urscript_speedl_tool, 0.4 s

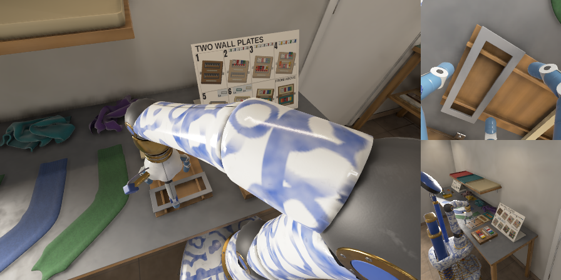R -113 483 244, 0 100 0, -36 0 93, 108, tips 0 -62 147, 54 31 147, -54 31 147. Base. Head -16 50. Camera 535, 0 77 64, 100 0 0

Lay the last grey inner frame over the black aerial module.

speedl(in_tool([-0.003, -0.001, 0.071, 0.00, 0.00, 0.00]), a=5)
rq_move(61)
set_thumb([0.000, 0.000, 0.000])
set_index([0.000, 0.000, 0.000])
set_middle([0.000, 0.000, 0.000])
set_base([0.000, 0.000, 0.000])
set_head([0.00, 0.00])
